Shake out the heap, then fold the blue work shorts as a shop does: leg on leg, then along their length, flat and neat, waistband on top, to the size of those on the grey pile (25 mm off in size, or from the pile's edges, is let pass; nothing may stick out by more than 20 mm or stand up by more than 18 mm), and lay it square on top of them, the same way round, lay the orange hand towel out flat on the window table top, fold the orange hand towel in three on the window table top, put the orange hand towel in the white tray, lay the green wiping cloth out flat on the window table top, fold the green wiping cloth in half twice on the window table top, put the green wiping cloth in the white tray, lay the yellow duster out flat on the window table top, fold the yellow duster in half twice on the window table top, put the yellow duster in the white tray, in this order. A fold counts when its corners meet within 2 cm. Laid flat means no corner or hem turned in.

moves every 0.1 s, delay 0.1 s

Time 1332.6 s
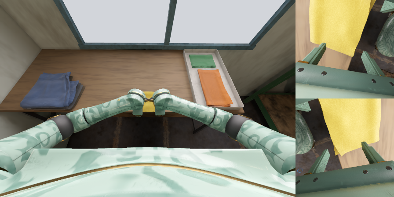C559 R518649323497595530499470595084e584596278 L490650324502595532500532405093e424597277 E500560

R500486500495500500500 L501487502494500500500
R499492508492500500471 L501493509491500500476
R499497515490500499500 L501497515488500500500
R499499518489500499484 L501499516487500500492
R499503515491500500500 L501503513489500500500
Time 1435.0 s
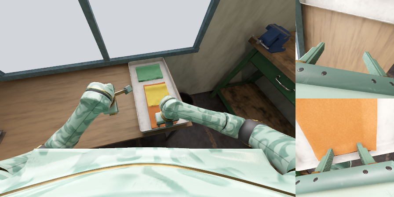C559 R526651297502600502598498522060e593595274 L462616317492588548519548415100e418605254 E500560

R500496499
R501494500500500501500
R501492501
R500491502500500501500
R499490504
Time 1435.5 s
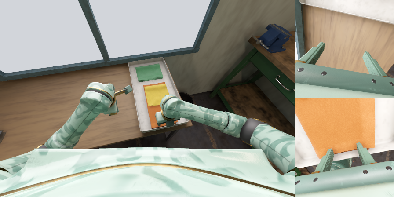C559 R526648297500600502598499522060e594594274 L462616317492587548519548415100e418605254 E500560

R499490509
R499490514
R500491517
R500491518
R500493515
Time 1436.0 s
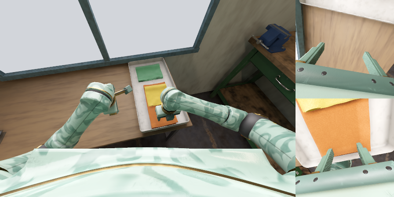C559 R526643304500600501598500522060e594592278 L462616317492587548519548415100e418605254 E500560

R499495510
R499497505
hold
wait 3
R500503496
R499506492
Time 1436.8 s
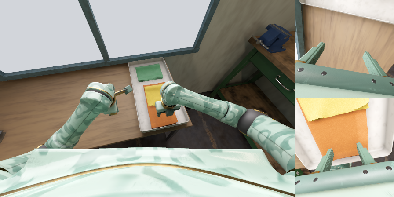C559 R526641308500600501598500522060e592590281 L462616317492587548519548415100e418605254 E500560

R499510486
R499512483
R499512484
R500510489
R500508495
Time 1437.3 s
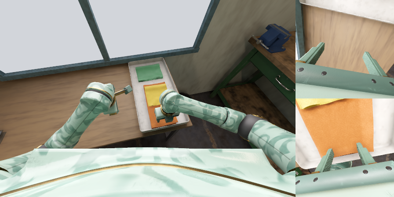C559 R525647301500600501598500522060e593593277 L462616317492587548519548415100e418605254 E500560

R501506499
R500505500
R500504499
R500502499
hold
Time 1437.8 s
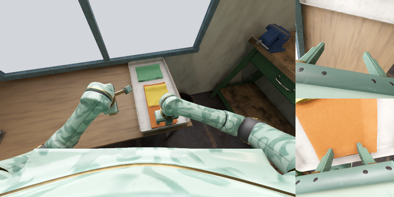C559 R525650300500600501598500522060e593594275 L462616317492588548519548415100e418605254 E500560

hold
hold
hold
R500500500
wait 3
R500501499
hold
hold
R499500499
R499500498
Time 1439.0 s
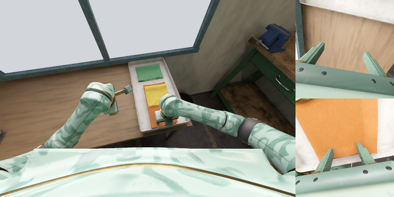C559 R525651300500600501598500522060e593594275 L462616317492587548519548415100e418605254 E500560

R499500498
R499500498
R498500498
R498500498
R499500498
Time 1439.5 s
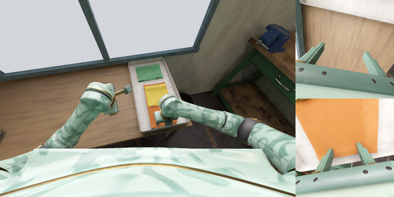C559 R525651299500600502598500522060e592595275 L462616317492587548519548415100e418605254 E500560

R499500498
R499500498
hold
R499500499
hold
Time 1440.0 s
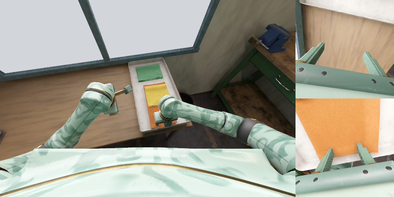C559 R524651298500600502598500522060e592595274 L462616317492587548519548415100e418605254 E500560

hold
R500500499
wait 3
R500498500
R500497500
R500495500500500501500
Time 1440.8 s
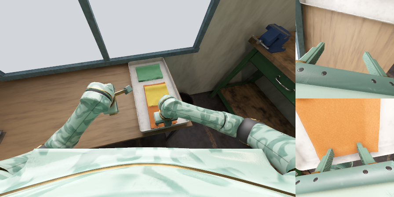C559 R524650298500600501598500522060e592595274 L462616317492587548519548415100e418605254 E500560

R500493500
R500492500
R500492501
R500490504
R501488508
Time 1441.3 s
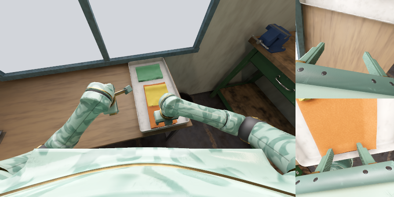C559 R524647298499600501598501522060e593594276 L462616317492587548519548415100e418605254 E500560

R501486511
R500485512
R500488511
R500492507
R500496503
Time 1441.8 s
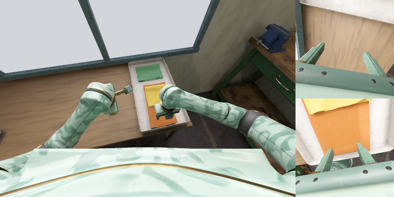C559 R524640304499600501598501522060e593591280 L462616317492587548519548415100e418605254 E500560

hold
hold
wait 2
R502497501501497499505
R503493502503494498506
R505490504505490497500
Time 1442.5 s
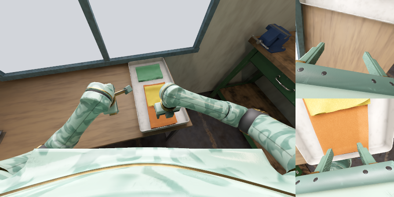C559 R525639305500600503597499525066e593590281 L462616317492587548519548415100e418605254 E500560

R506488505507487496505
R507487505508486495500
R508486506508486494504
R507486507508486495500
R506489507508486495503
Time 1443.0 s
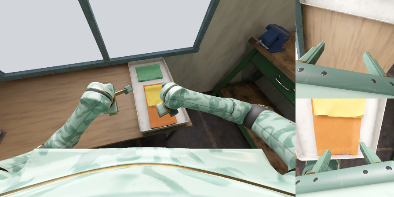C559 R528632308506598517588487546075e595586284 L462616317492587548519548415100e418605254 E500560

R507492507508487495500
R507495506507487495504
R507496507508486495500
R507496508508486495503
R507497507508486495500
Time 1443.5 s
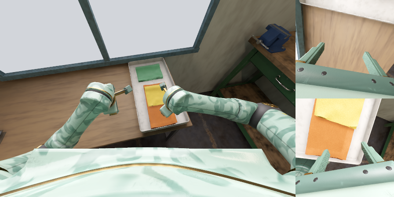C559 R532629312508594533571472564085e598584284 L462616317492587548519548415100e418605254 E500560

R507497507508486495503
R507497507508486495500
R506497507508486495504
R505497507508486495500
R506497507508487495503
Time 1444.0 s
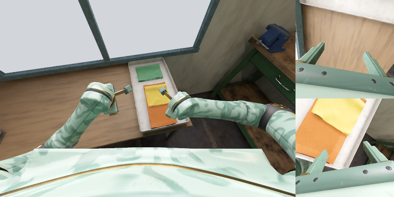C559 R536627316506587548549456575092e603582282 L462616317492587548519548415100e418605254 E500560

R506497508508487495500
R506497508508486495503
R506497507508486495500
R506497506508486495504
R506497506508486495500
